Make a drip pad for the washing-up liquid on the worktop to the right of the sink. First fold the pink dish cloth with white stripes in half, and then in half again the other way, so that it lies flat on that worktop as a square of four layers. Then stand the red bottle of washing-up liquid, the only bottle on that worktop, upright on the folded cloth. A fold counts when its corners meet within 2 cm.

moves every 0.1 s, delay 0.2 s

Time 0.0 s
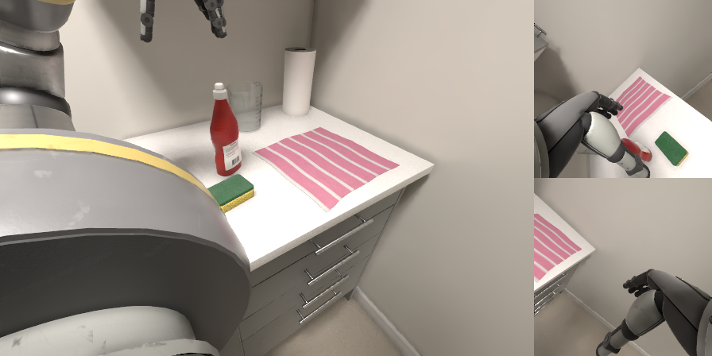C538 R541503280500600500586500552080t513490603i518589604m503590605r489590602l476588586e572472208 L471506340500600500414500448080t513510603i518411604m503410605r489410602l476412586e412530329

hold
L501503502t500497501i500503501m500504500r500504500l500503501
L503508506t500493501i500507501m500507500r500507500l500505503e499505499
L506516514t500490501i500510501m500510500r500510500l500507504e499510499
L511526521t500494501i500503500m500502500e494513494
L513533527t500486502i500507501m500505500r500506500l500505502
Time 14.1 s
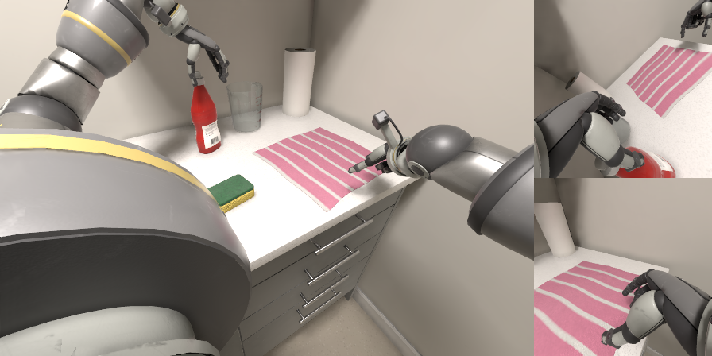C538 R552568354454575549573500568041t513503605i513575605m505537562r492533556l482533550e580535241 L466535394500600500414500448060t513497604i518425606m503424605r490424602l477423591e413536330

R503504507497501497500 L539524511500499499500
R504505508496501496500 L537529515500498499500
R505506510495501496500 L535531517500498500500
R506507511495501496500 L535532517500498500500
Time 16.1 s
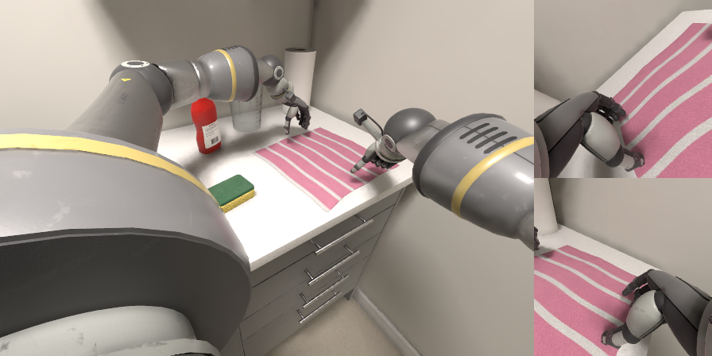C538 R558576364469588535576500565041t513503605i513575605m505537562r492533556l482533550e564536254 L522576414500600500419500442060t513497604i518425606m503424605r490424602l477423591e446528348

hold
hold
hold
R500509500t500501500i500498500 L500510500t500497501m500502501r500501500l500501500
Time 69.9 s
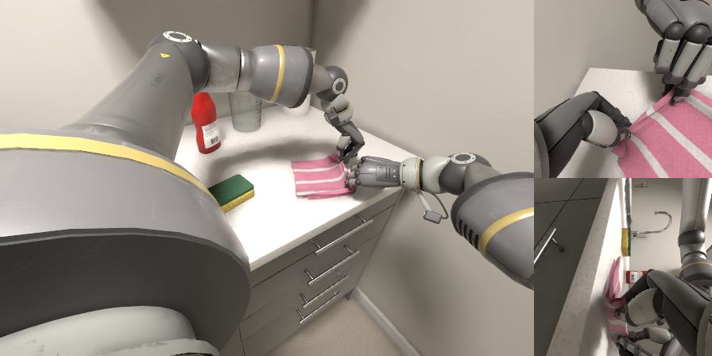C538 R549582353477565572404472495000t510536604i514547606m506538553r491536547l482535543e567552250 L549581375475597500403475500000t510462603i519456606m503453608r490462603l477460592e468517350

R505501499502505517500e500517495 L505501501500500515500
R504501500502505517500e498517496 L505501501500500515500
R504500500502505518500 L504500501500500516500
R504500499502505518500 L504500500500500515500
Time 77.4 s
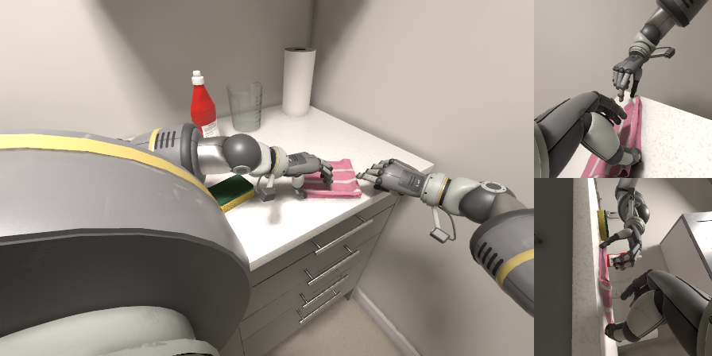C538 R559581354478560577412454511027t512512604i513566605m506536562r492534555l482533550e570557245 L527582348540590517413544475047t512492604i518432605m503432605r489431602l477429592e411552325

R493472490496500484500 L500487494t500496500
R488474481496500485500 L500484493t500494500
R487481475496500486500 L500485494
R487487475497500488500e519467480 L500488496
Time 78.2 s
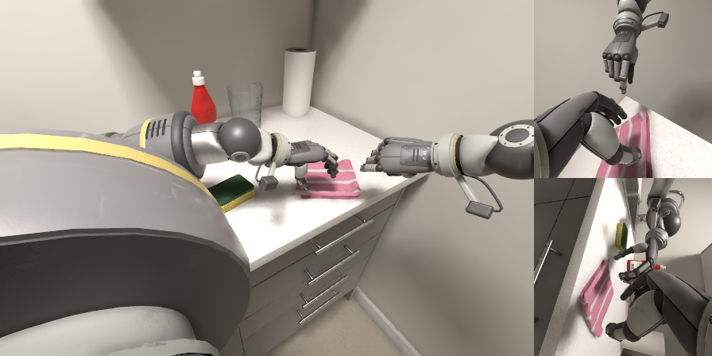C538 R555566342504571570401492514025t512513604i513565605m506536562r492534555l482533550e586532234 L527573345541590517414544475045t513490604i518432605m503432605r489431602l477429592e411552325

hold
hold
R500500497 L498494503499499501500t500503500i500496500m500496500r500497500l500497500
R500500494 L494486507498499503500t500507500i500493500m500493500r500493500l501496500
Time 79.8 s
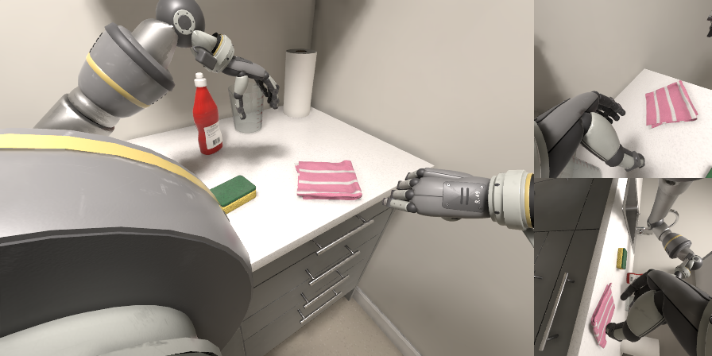C538 R555564315504571571401492513025t512513604i513565605m506536562r492534555l482533550e599526211 L492542370514599506411515457062t512498604i518424605m503423605r489423602l477422591e412549326

R499496472e507492475 L464487526498496506500
R498496473 L465491527499497505500e504491504
R500499477 L469495527498497504500
R500497482 L472495524498497503500
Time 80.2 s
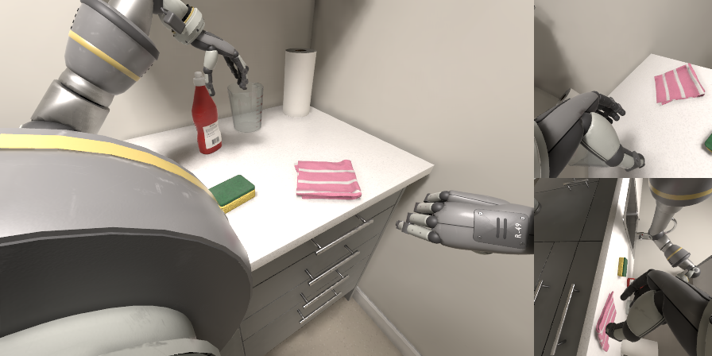C538 R554562302504571570401492513025t512513604i513565605m506536562r492534555l482533550e601523198 L475535381505600502413505452062t512498604i518424605m503423605r489423602l477422591e413545328

R499498487 L478497517499498502500
R500500493 L487499511500499502500
L495500506
R500500499
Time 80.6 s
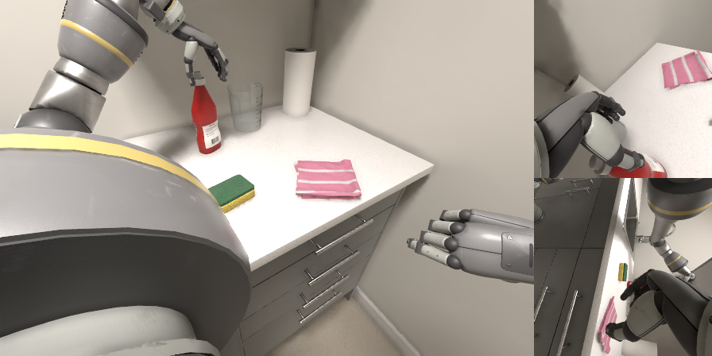C538 R554562294503571570401492513025t512513604i513565605m506536562r492534555l482533550e602522190 L464533390501600500414500449062t512498604i518424605m503423605r489423602l477422591e414541330

hold
hold
L491506514t500498500i500502500m500502500r500502500l500502501
L482511528t500494500i500506500m500505500r500505500l500505501
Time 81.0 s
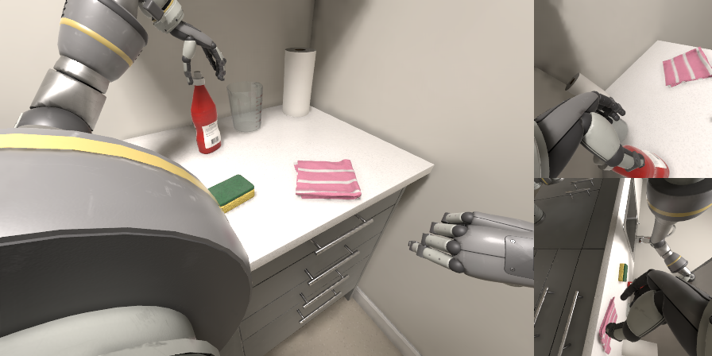C538 R554562294503571570401491513025t512513604i513565605m506536562r492534555l482533550e602522189 L463533391500600500414500449062t512498604i518424605m503423605r489423602l477422591e415541331

L481510529r500505500
L486506521t500495500i500506500m500505500r500505500l500505500
L493503512t500495500i500505500m500505500r500505500l499504500
L497501506t500495500i500505500m500505500r500505500l499505500
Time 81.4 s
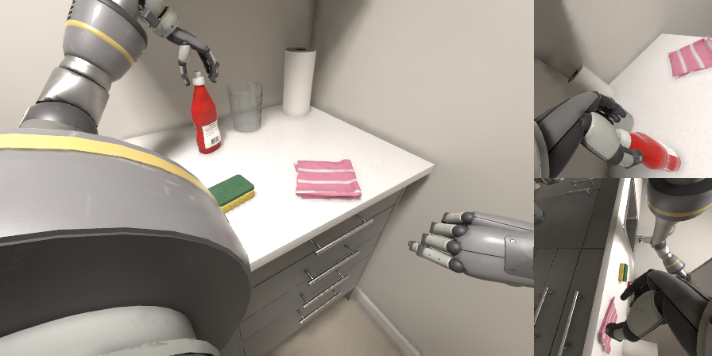C538 R554562294503571570401491513025t512513604i513565605m506536562r492534555l482533550e602522189 L456537401500600500414500449052t513493604i518429605m503428605r489427602l477427592e416540332

Lt500495500i500505500m500505500r500505500l500505500
Lt500496500i500505500m500505500r500505500l500505500
Lt500496500i500505500m500505500r500505500l500505500
Lt500496500i500505500m500505500r500505500l500505500
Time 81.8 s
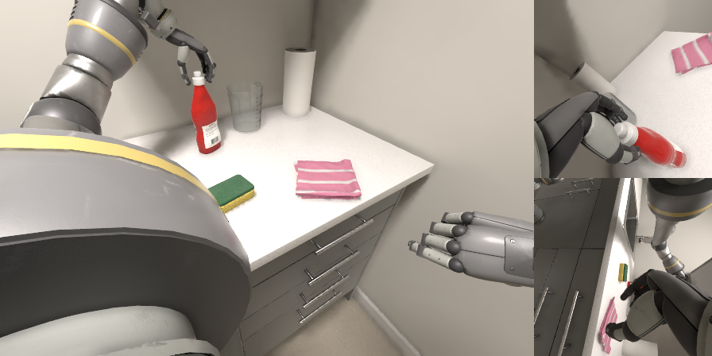C538 R554562294503571570401491513025t512513604i513565605m506536562r492534555l482533550e602522189 L455537404500600500414500449040t513487604i518436605m503434605r489434602l477434592e418538333

Lt500496500i500505500m500506500r500505500l500505500
Lt500496500i500505500m500506500r500505500l500505500
Lt500496500i500505500m500506500r500505500l500505500
Lt500496500i500505500m500506500r500505500l500505500
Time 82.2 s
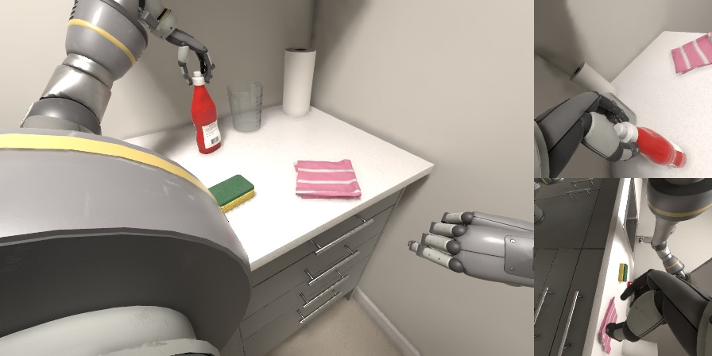C538 R554562294503571570401491513025t512513604i513565605m506536562r492534555l482533550e602522189 L455537404500600500414500449030t513483604i518441605m503440606r489439602l477439592e418538333

Lt500501500i500501500m500503500r500505500l500505500
L500499500t501487497i500506498m500504498r500506500l500504500
L501492499t503473491i500513496m501506497
L503484498t504463484i499518493m501509495
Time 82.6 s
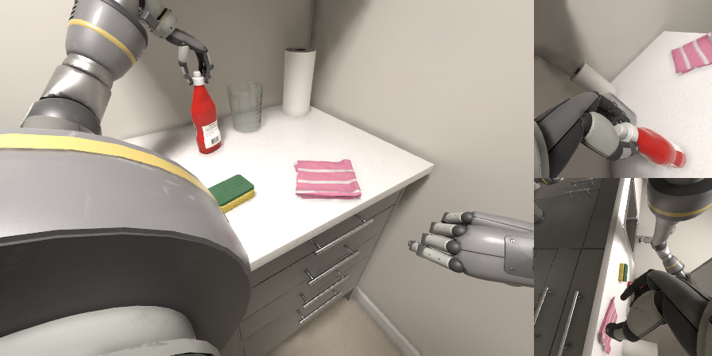C538 R554562294503571570401491513025t512513604i513565605m506536562r492534555l482533550e602522189 L455537404500600500414500449025t513482605i518444605m503444606r489446602l477446592e418538333

L505478496t503466485m501510495
L505477496t503467485i499521492m500514495r500502500l500502500
L503485498t503468486i499523492
hold
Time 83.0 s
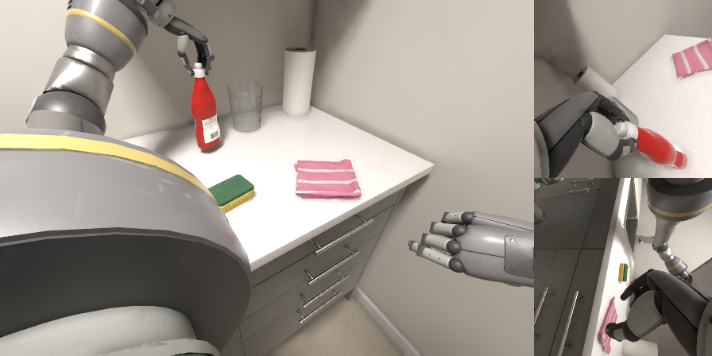C538 R554562294503571570401491513025t512513604i513565605m506536562r492534555l482533550e602522189 L456531403500600500414500449022t513478604i517443605m503443605r489449602l477447592e419536335

R500500500 L500498500
hold
hold
hold
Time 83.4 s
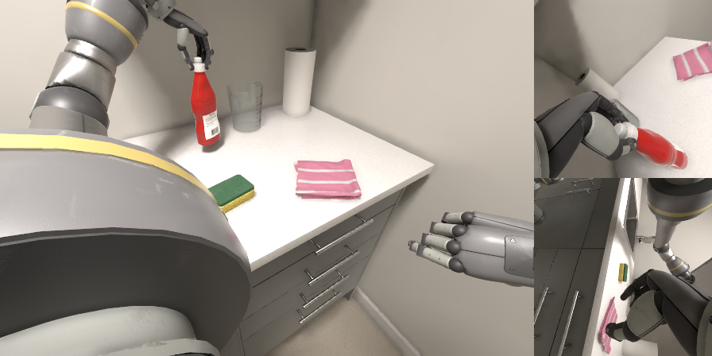C538 R554562294503571570401491513025t512513604i513565605m506536562r492534555l482533550e602522189 L457529403500600500414500449022t513478604i515443606m502444606r489451602l477449592e421535336

L501498499
hold
hold
hold
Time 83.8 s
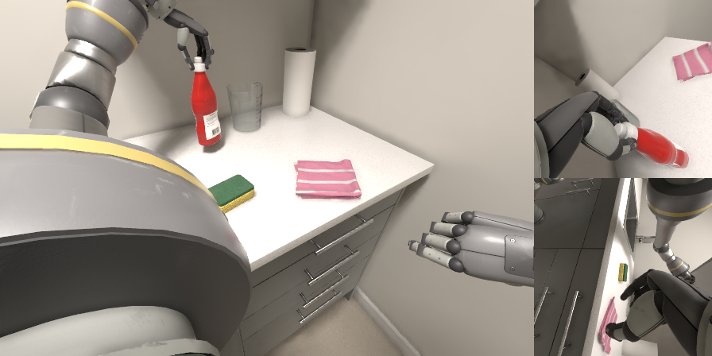C538 R554562294503571570401491513025t512513604i513565605m506536562r492534555l482533550e602522189 L457528402500600500414500449022t513478604i515443606m502444606r489451602l477449592e421535336

L507498496
L516497491500501500500t501467485m502513494
L528496486500502500500
L537496483501503499500
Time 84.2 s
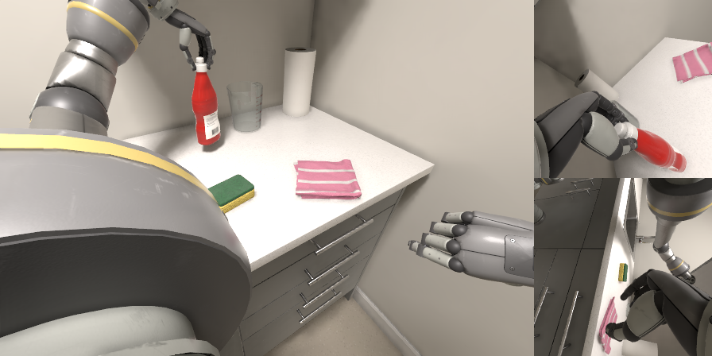C538 R554562294503571570401492513025t512513604i513565605m506536562r492534555l482533550e602522189 L459528401500600500414500449022t513478604i515443606m502444606r489451602l477449592e421535336

L541497481501503499500
L542497480500503499500
L543497479500503500500
L544498479500503500500
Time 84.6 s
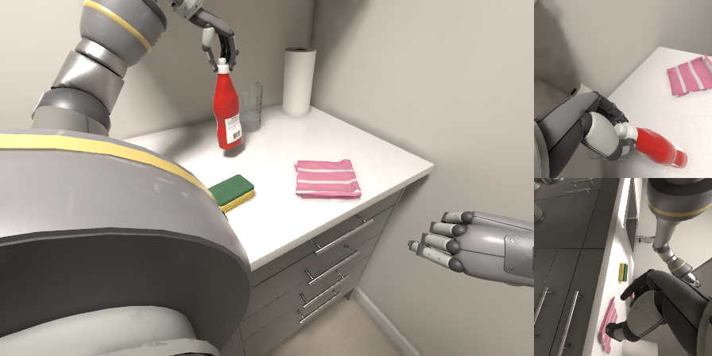C538 R554562294503571570401491513025t512513604i513565605m506536562r492534555l482533550e602522189 L475528394501600501412501452022t512478604i515443606m502444606r489451602l477449592e421536336

L544498479500503499500
L544498478501503499500
L545498478501503499500
L545498479500503499500t502468486i502523491m502514494
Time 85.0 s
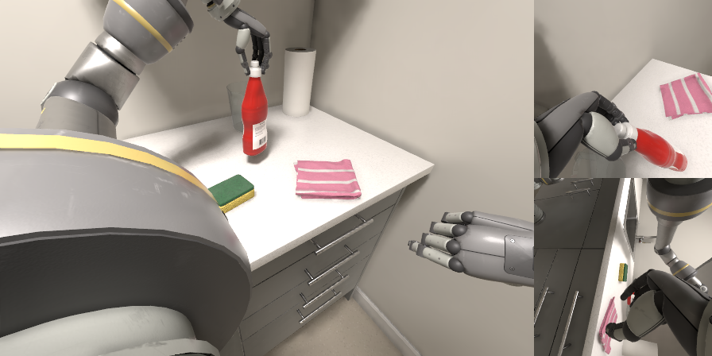C538 R554562294503571570401491513025t512513604i513565605m506536562r492534555l482533550e602522189 L497527383501600501410502457022t512478604i515443606m502444606r489451602l477449592e425532339

L545498479500503500500
L544498479501503500500
L544499479501502499500i495517493m502516493e522488509
L543499480500502499500e524489509
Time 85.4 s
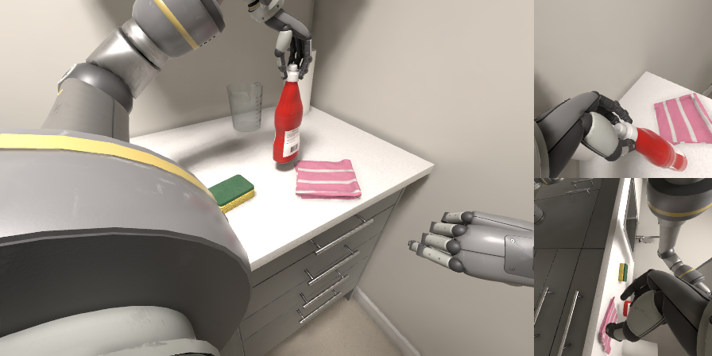C538 R554562294503571570401491513025t512513604i513565605m506536562r492534555l482533550e602522189 L517527374501600502408502461020t508478604i523448605m503442606r489451602l477449592e433526343

Re500501500 L537503483500502500500t509468486e521493508
L528506486
L516510491500501499500
L509511495
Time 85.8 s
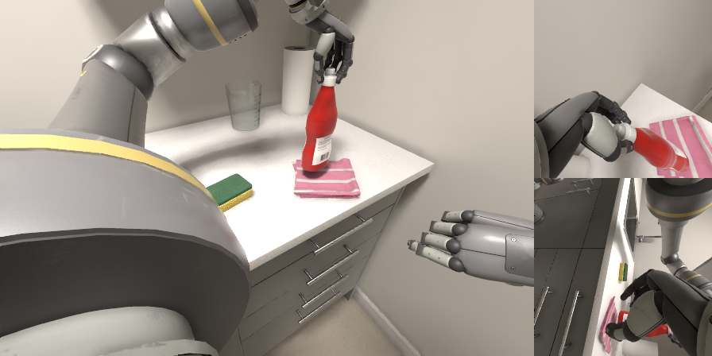C538 R553561293503571570401491513025t512513604i513565605m506536562r492534555l482533550e601522189 L531528367502600502407502463021t508478604i519446605m504442606r489451602l477449592e440523345

L504511499t509467486i498518493
L501507499
L499503499
L499502500
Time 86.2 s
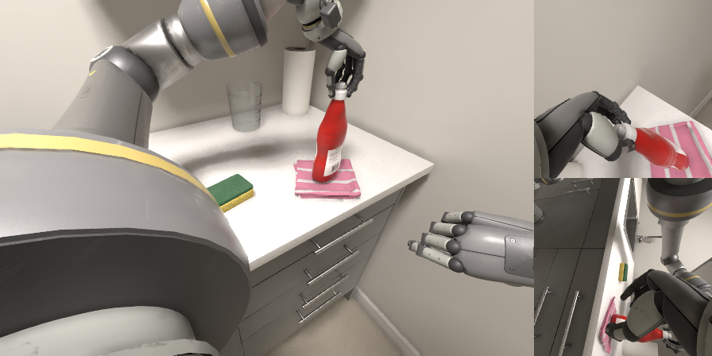C538 R553561293503571570401491513025t512513604i513565605m506536562r492534555l482533550e602522189 L536534365503600502407503464021t511478604i519446605m504442606r489451602l477449592e442523346

hold
hold
L500498499
hold
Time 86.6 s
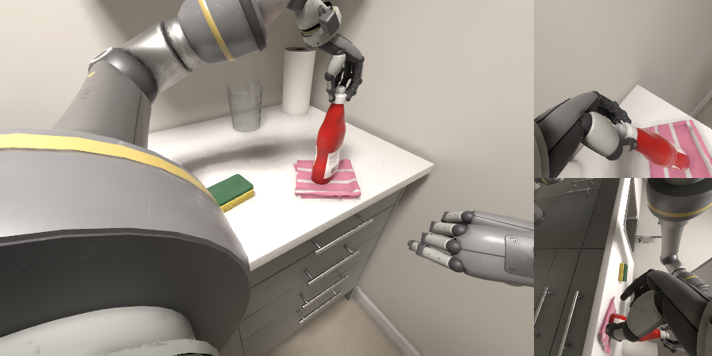C538 R553561294503571570401491513025t512513604i513565605m506536562r492534555l482533550e602522189 L536535365503600502407503464021t513478604i520446605m504443606r489451602l477449592e441524346

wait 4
L500500500t503483495i498510497m500509497
Lt500499500i500501500m500501500
Lt500501500i500499500m500499500r500499500l500499500
hold
Lt500500499i500499500m500499500r500498500l500498500
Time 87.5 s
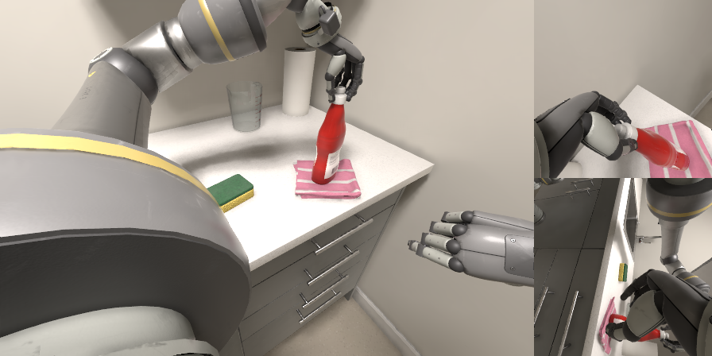C538 R553561294503571570401491513025t512513604i513565605m506536562r492534555l482533550e602522189 L536535365503600502407503464023t513480605i520445606m503442607r489451602l477449592e441524346

Li500499500m500499500r500498500l500498500
Lt500504500i500495500m500495500r500494500l500494500
Lt500507500i499491499m500493498r500488500l500490500
Lt500509501i498490500m500491499r500488500l500488500
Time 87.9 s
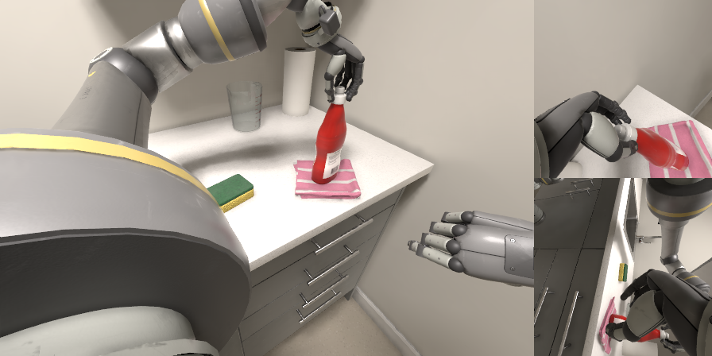C538 R553561294503571570401491513025t512513604i513565605m506536562r492534555l482533550e602522189 L536535365503600502407503464027t512481604i520443606m503439607r489448602l477446592e442524346

Lt500509500i498489500m500491499r500486500l500485500
Lt500509500i499489500m500490500r500486500l500486500
Lt500509500i499490500m500491500r500487500l500489499
Lm500495500l500494499
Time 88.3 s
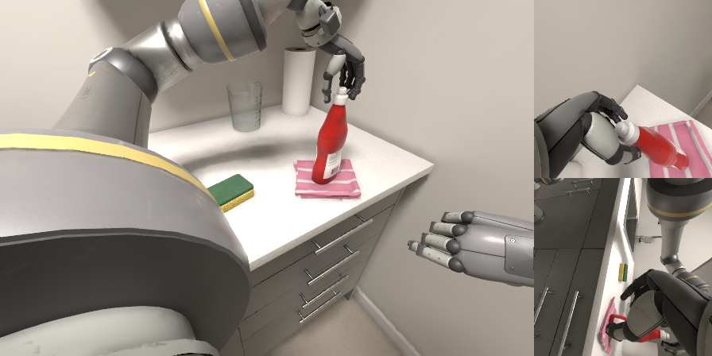C538 R553561294503571570401491513025t512513604i513565605m506536562r492534555l482533550e602522189 L536535365503600502407503464047t512490604i518431606m503430605r489433602l477431592e442524346

Li500497500l500497499
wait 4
L500501500
hold
hold
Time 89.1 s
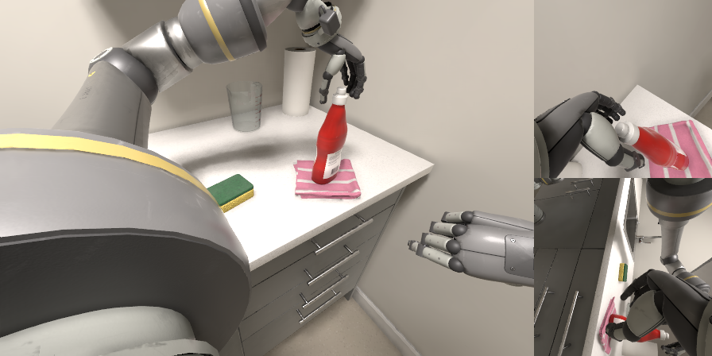C538 R553561294503571570401491513025t512513604i513565605m506536562r492534555l482533550e602522189 L536535365503600502407503464062t512498604i518423606m503423605r489423602l477422591e441524346

hold
L500496500
L500489500
L500480500
L499472500
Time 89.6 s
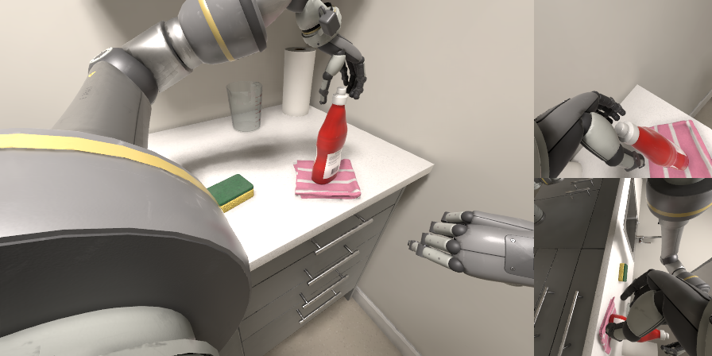C538 R553561294503571570401491513025t512513604i513565605m506536562r492534555l482533550e602522189 L536535365503600502407503464062t512498604i518423606m503423605r489423602l477422591e442523346

L493471497501500499500
L482477493501500498500
L468484489501500496500
L457488485502500494500
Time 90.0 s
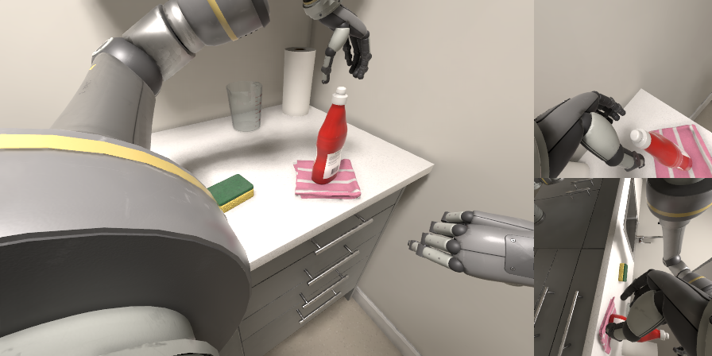C538 R553561294503571570401491513025t512513604i513565605m506536562r492534555l482533550e602522189 L533523364504600503407505464062t512498604i518423605m503423605r489423602l477422591e442520346

L452492483502500493500
L451493483502500493500
L457494485502500494500e470524482
L467495488501500495500e479517485
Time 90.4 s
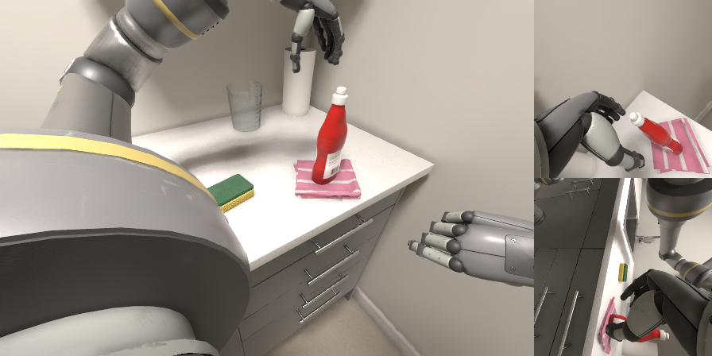C538 R553561294503571570401491513025t512513604i513565605m506536562r492534555l482533550e602522189 L518518359512599505408513464062t512498604i518423605m503423605r489423602l477422591e430527342

L480497492500500497500e488510491
L492499498e496503495
L500500500
L501500500
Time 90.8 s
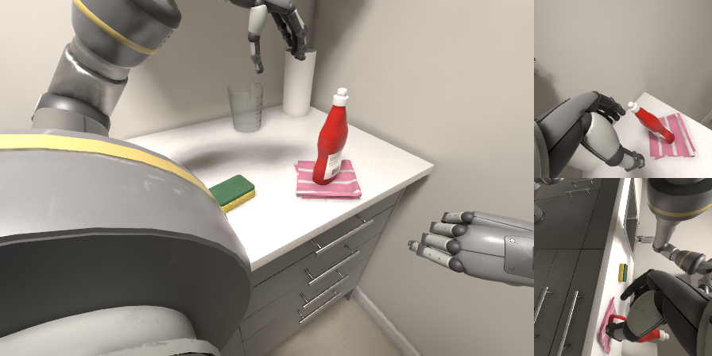C538 R554562294503571570401492513025t512513604i513565605m506536562r492534555l482533550e602523190 L504517354520598508409521464062t512498604i518423605m503423605r489423602l477422591e421536336

hold
hold
hold
L501500501
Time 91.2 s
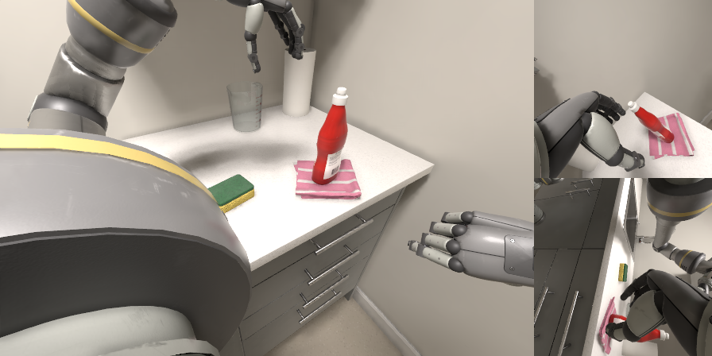C538 R554561294503571570401491513025t512513604i513565605m506536562r492534555l482533550e602522189 L503516354520598507409521464062t512498604i518423605m503423605r489423602l477422591e420536335

hold
hold
hold
hold
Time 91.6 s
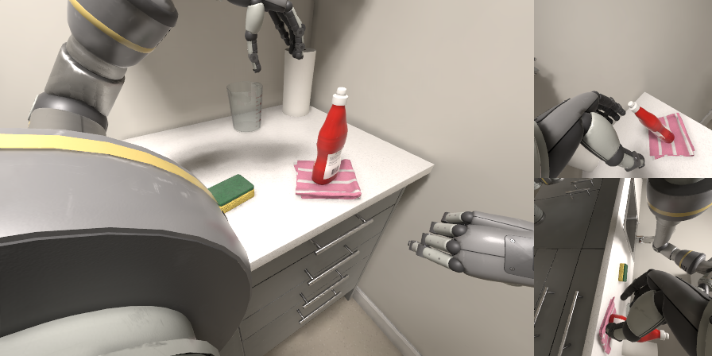C538 R554562294503571570401491513025t512513604i513565605m506536562r492534555l482533550e602522189 L503516354520598507409521465062t512498604i518423605m503423605r489423602l477422591e420536335

hold
hold
hold
hold
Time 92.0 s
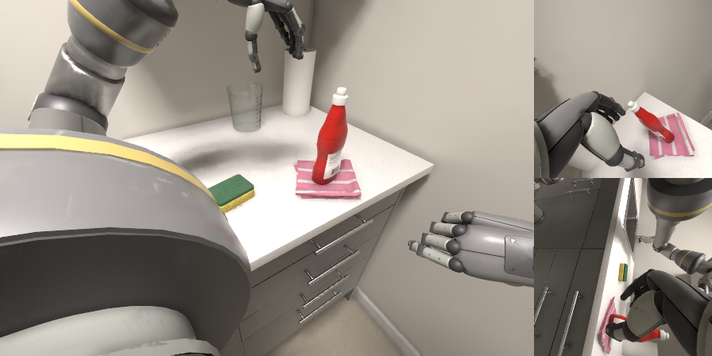C538 R554562294503571570401491513025t512513604i513565605m506536562r492534555l482533550e602522189 L503516354520598507409521465062t512498604i518423605m503423605r489423602l477422591e420536335

hold
hold
hold
hold
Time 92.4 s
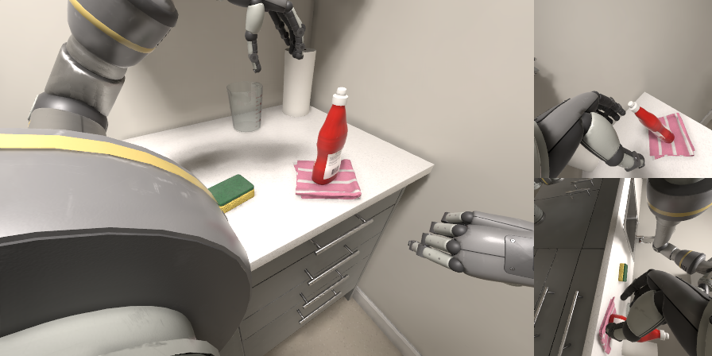C538 R554561294503571570401491513025t512513604i513565605m506536562r492534555l482533550e602522189 L503516354520598507409521465062t512498604i518423605m503423605r489423602l477422591e420536336

done
